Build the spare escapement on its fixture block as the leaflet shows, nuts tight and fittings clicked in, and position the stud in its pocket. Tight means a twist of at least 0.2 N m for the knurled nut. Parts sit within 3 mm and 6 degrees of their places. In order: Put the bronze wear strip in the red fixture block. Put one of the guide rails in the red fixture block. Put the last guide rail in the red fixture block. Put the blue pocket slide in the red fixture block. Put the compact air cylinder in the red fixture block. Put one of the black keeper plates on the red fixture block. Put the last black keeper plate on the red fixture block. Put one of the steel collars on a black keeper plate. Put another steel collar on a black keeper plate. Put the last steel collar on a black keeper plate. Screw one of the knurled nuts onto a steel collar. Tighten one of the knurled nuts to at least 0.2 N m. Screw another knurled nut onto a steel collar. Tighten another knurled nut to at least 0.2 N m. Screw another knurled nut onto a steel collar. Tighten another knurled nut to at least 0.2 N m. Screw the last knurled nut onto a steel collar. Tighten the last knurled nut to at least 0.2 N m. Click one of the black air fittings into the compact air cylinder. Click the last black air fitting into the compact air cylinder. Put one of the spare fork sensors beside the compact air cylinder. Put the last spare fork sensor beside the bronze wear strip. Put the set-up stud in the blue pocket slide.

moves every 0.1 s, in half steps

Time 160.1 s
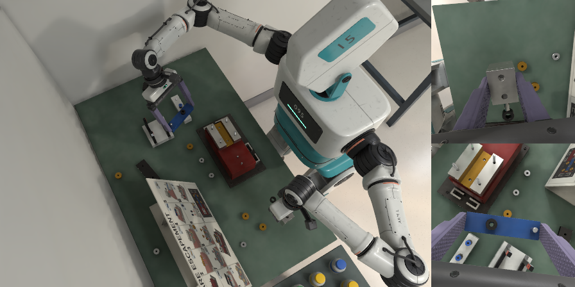C565 R460780403535591479445501416119e478730481 L549788316499600501417500445040e605724267

R541498487498464499500
R541498485500464500500e489490473
R541496487501464498500
R541496487500464500500
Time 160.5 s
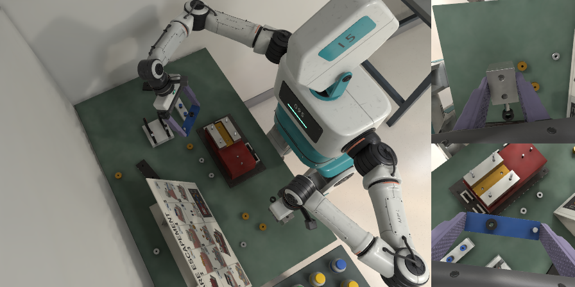C565 R469779399540591489471501404119e476729475 L549788316499600501417500445040e605723267

R541500487500464500500
R538500488500462500500
R541500487501462498500
R541500487501464498500
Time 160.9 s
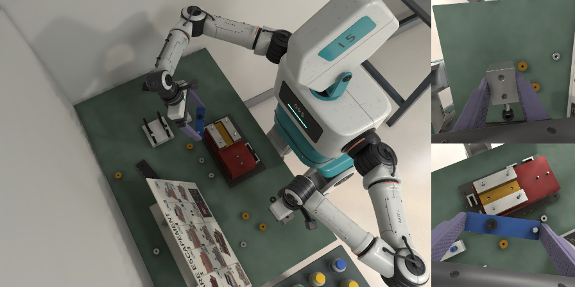C565 R478779396542591501500502400119e474729468 L549788316499600501417500445040e605723267

R543500488500464500500e494492468
R544500490500464500500
R546502491500464500500
R551508495498464499500
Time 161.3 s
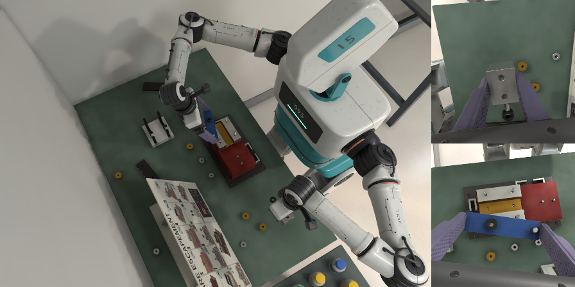C565 R489780393539591513528502404119e472728461 L549788316499600501417500445040e605724267

R559524502498466499500
R559538506501468498500
R540552506501480498500e496516488
R518558504500492500500
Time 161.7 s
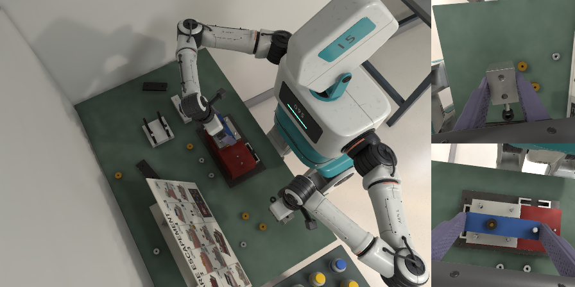C565 R500788393536591522548502413119e471731457 L549788316499600501417500445040e605723267

R505548504
R501534503
R500516500
R500504500500500500500
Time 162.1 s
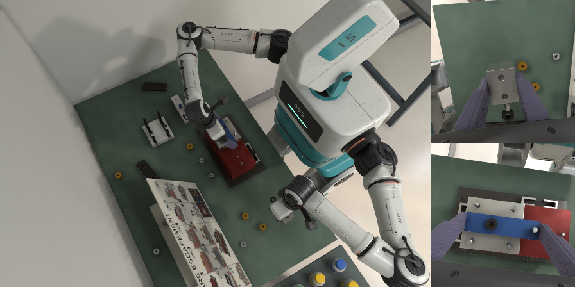C565 R501796394535591522549502413119e471735457 L549788316499600501417500445040e605723267

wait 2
R500500500
R501502498
R503504499
R503504499
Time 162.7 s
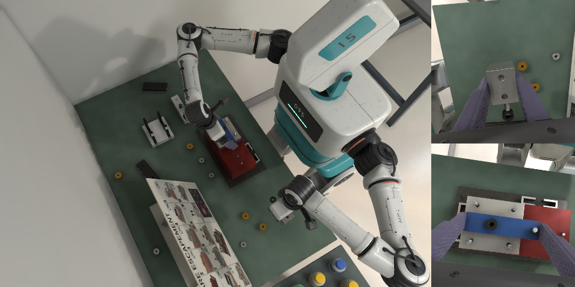C565 R501797393536591522549502413119e471735457 L549788316499600501417500445040e605723267

R501504498498498499500
R501504498
R501504498
R502506501
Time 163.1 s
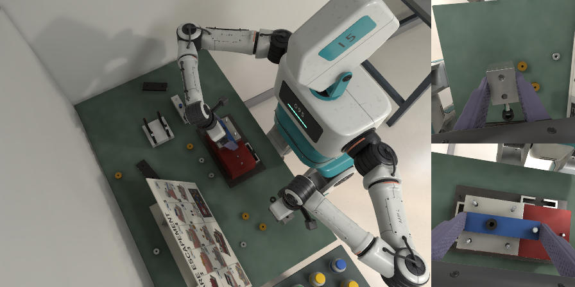C565 R502798393536591521550501413119e471736457 L549788316499600501417500445040e605723267

R500506500
R500504500
R500502500
R502502501
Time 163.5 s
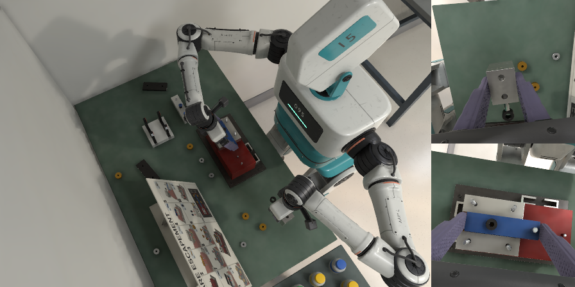C565 R502799393536591521550501413119e471736457 L549788316499600501417500445040e605723267

R500502500
hold
hold
R500500500
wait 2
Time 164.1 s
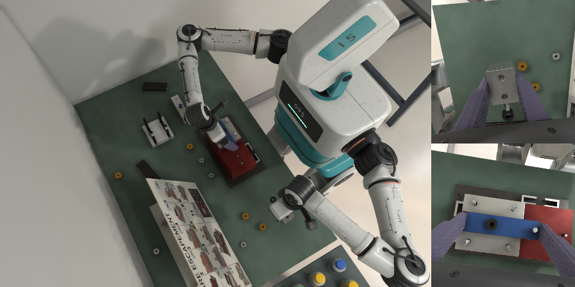C565 R502800393536591521550501413119e471737457 L549788316499600501417500445040e605723267

R500500500
R500502500
R500506500
R500508500
R500506500
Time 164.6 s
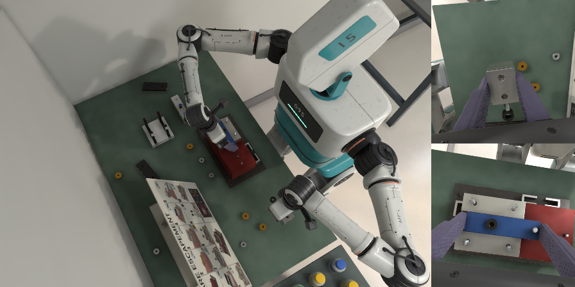C565 R502801393536591521550501413119e471737457 L549788316499600501417500445040e605723267

R500506500
R500506500
R499506502
R499504502
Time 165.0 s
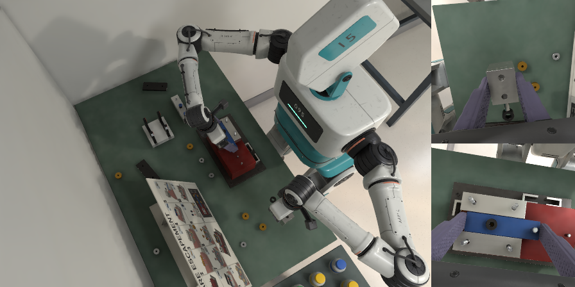C565 R502803393536591521550501413119e471738457 L549788316499600501417500445040e605723267

R499504502
hold
hold
hold
R499502504
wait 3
R499504502500500500515
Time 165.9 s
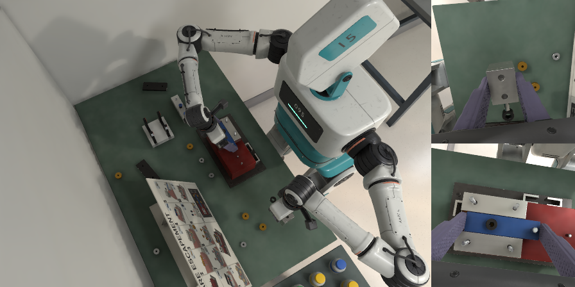C565 R502803393536591521550501413119e471738457 L549788316499600501417500445040e605723267

hold
hold
hold
hold
hold
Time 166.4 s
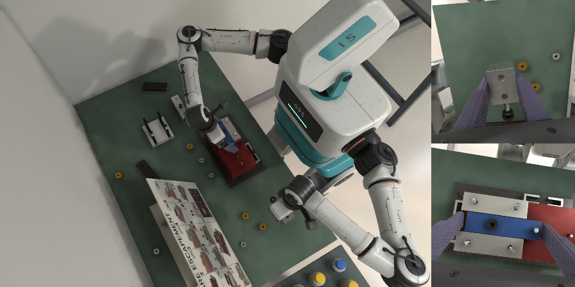C565 R501803394536591521550501413128e471739457 L549788316499600501417500445040e605723267

hold
R495478496499500502500 L497496508
R490456492497500503500e501472498 L494494517500502500500
R483436490496502505500 L489492526500504500500
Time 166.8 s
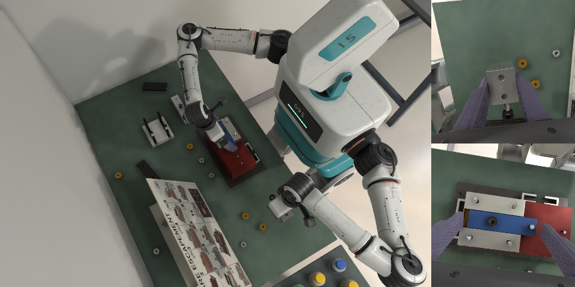C565 R500797392534592520550500413128e471736457 L548787318499600501416500445040e603723268

R475424493498504506500 L485490529
R465428502497512508500 L483492530500502500500
R460444516495520509500 L482494532500502500500
R458466529497528509500 L482496534500502500500
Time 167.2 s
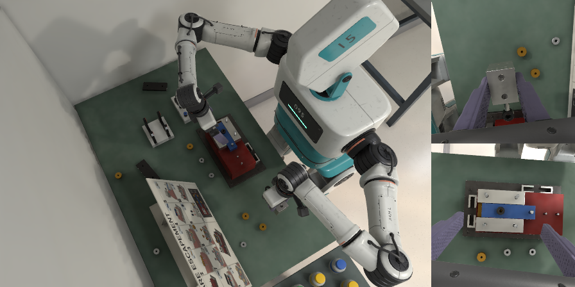C565 R492782394530594513539500408128e472729461 L544786325499600501415500447040e594720269

R459486538497534509500e516490563 L482500534e461484514
R461498539497536509500 L482502532
R462502542499536510500 L481500529
R462502542501534509500 L480500531500502500500
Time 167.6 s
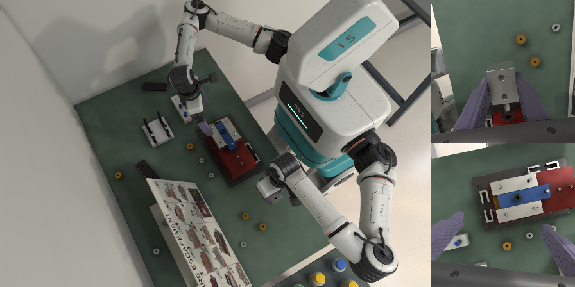C565 R482782404526597504512501401128e476728476 L540786332499600501415500447040e585717272

R462502542501534509500 L480500531
R460502541501536509500 L480500531
R460502541501536509500 L480500531
R460502541503534510500 L480500531
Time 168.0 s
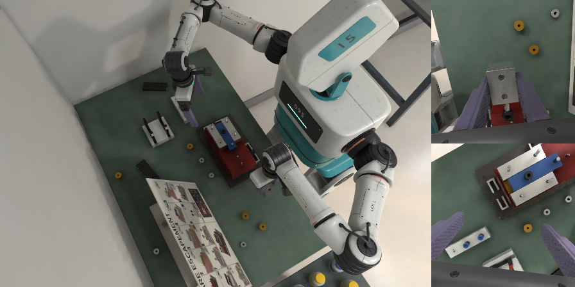C565 R473782413519598498485501401128e481730487 L536786339500600500415500448040e576716276

R459502543503534510500 L480502531502502501500
R459502543503536510500 L483502530
R459500543503536510500e523498531 L483500530
R459502543505534510500 L482500532
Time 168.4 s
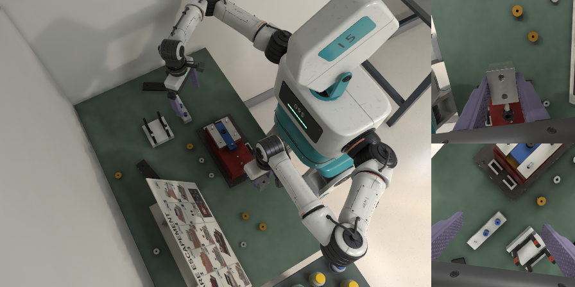C565 R464782423512599496459501409128e486731494 L532787346499600501414500449040e569715281

R461506543506534508500 L484500533
R462506546506536506500 L482498532499502502500
R462502546506536508500 L480498531e471488528
R462502546507534509500 L480500531
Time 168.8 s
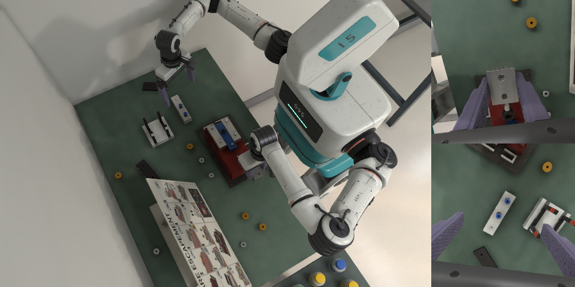C565 R455783434505600498435501424128e490732499 L527787353499600501414499449040e561714286

R460502545508534507500 L480500531
R460504545509536505500 L480502531500502500500
R462504546509536505500 L482502532
R462508546509536505500 L483500530
